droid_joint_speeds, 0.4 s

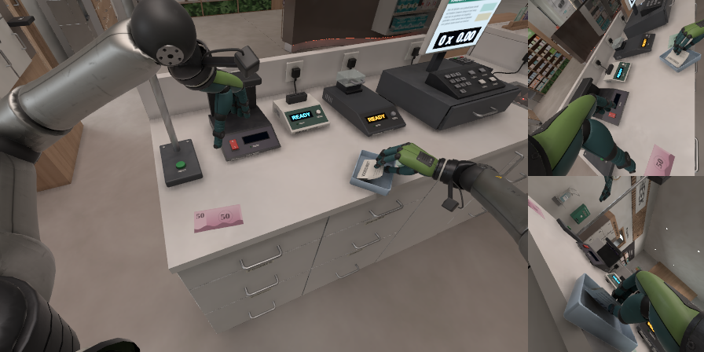R joints 74 15 -98 22 1 64 63, 741 -73 962, 30 61 -74, 5 76 65, 0, tips 15 41 124, 21 55 125, 4 54 125, -13 49 122, -27 50 109. L joints 79 64 -52 125 70 -97 55, 474 266 1174, 0 0 -100, -100 -3 0, 96, tips 15 12 123, 21 -106 124, 4 -106 125, -13 -107 122, -28 -104 102. Camera 123 34 1453, 63 29 -72, 41 -91 0

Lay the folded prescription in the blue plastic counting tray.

[0.02, 0.06, 0.00, 0.08, -0.01, -0.02, 0.01, 0.81, -0.001, -0.038, 0.002, 0.000, 0.034, 0.002, 0.000, 0.029, 0.001, -0.001, 0.038, 0.000, -0.004, 0.040, 0.002, 0.00, 0.00, 0.00, 0.00, 0.00, 0.00, 0.00, 0.00, 0.000, 0.000, 0.000, 0.000, 0.000, 0.000, 0.000, 0.000, 0.000, 0.000, 0.000, 0.000, 0.000, 0.000, 0.000]
